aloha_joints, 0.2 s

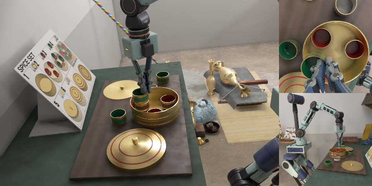R joints -14 30 -42 95 22 64 28, 511 -149 126, 0 0 -100, -89 -46 0, 4. Torso joints 259. Camera 529 645 567, 0 -87 -50, -99 7 -12
[-0.238, 0.528, -0.735, 1.650, 0.388, 1.116, 0.488, 0.03, 0.259]

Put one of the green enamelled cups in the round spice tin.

[-0.230, 0.541, -0.727, 1.651, 0.397, 1.103, 0.482, 0.00, 0.259]
